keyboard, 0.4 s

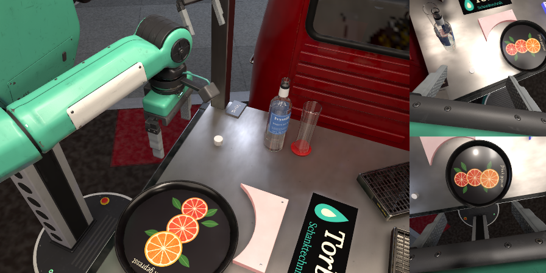R -69 502 502, 0 100 0, -41 0 -91, 110. L 1 499 938, 33 82 -47, -81 -1 -59, 100. Camera 1834, -1 72 70, 100 1 0

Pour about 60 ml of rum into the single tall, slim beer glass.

L> d26 f67 s5 k7 q5 l9
